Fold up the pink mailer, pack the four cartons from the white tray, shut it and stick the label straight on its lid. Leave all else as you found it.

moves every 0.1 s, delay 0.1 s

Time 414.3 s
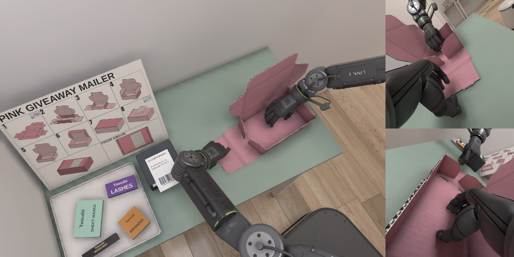C566 R576734365500600495408498461046t513510604i518569605m504569605r490569602l477570592e656651360 L522733329513598512426517435014t514480590i514443591m505464562r492467555l482467550e540668257

Li499497501r500500501l500500501
Lt500501501l500500501
hold
hold
L503503501
L504506501
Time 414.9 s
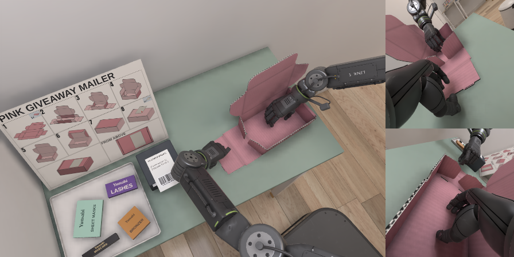C566 R576734365500600494408498461046t513510604i518569605m503569605r490569602l477570592e656651360 L522733329513598512426517435014t514479591i514442592m505463562r492466556l482467550e540668257

L504508501
L504508501
L503506501
L502505501
L502503501
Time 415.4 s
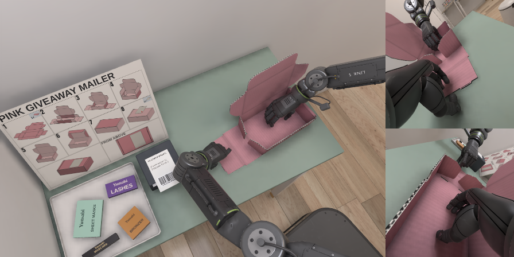C566 R576734365500600494408498461046t513510604i518569605m503569605r490569602l477570592e656651360 L523736330513598512426518435014t514479591i514442592m505463562r492466556l482467550e542669259

L502503501
L504502501
L506501502
L507500503
L508500504
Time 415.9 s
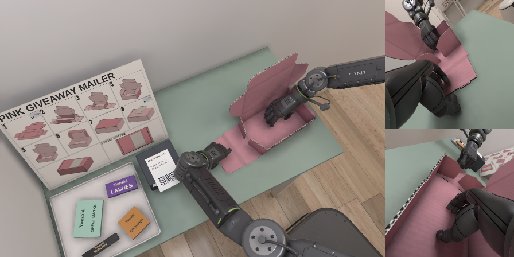C566 R576734365500600494408498461046t513510604i518569605m503569605r490569602l477570592e656651360 L524738330513598512426517435014t514479591i514442592m505463562r492466556l482467550e542670260

L508500505t500501500
L508500504
Rt499498500 L506500503
hold
hold
